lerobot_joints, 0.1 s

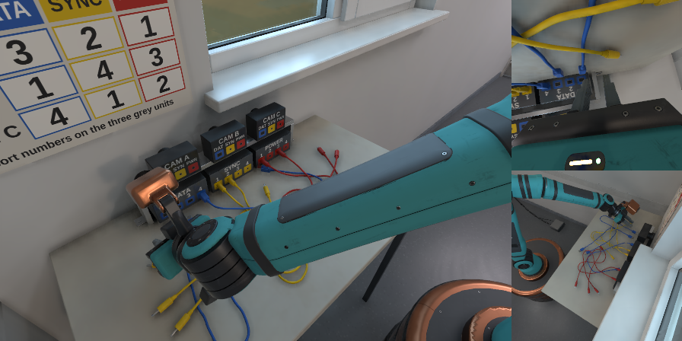R joints -67 15 107 106 -32 -83, 496 715 49, 72 37 -59, -45 89 1, 24. Camera 131 655 506, 70 -26 -66, -37 -93 -3
{"j1.pos": -66.6, "j2.pos": 15.3, "j3.pos": 107.5, "j4.pos": 106.3, "j5.pos": -32.4, "j6.pos": -83.1, "grip.pos": 22}

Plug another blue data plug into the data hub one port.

{"j1.pos": -68.1, "j2.pos": 18.6, "j3.pos": 102.5, "j4.pos": 113.1, "j5.pos": -47.5, "j6.pos": -79.1, "grip.pos": 22}
